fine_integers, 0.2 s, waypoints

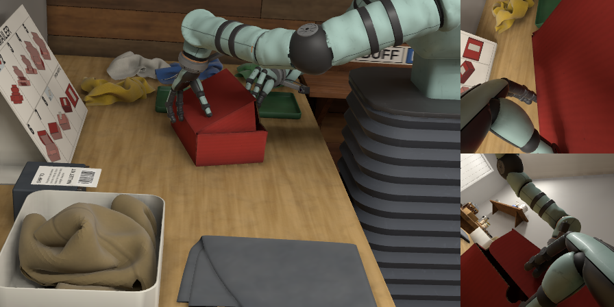R 396 -64 107, 45 67 -59, 33 49 81, 46, tips 7 -12 102, 20 47 107, 5 47 105. L 534 13 87, -27 25 -93, -70 61 37, 81, tips 13 11 103, 18 -80 106, 3 -90 105. Base. Camera 569 1490 645, -8 -91 -40, -100 5 7
39578,-6399,10669,7584,24779,12626,4635,682,-1167,10212,2040,4713,10694,464,4744,10523,53368,1313,8728,12168,-26857,-5157,8060,1259,1072,10315,1797,-7992,10626,318,-8982,10489,0,0,0

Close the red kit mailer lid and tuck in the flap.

39465,-6471,10078,7599,24834,12508,4717,674,-1145,10275,2041,4706,10693,455,4842,10576,53229,1249,8654,12147,-26859,-5084,8059,1271,1054,10310,1844,-7830,10669,323,-8920,10470,67,-69,3
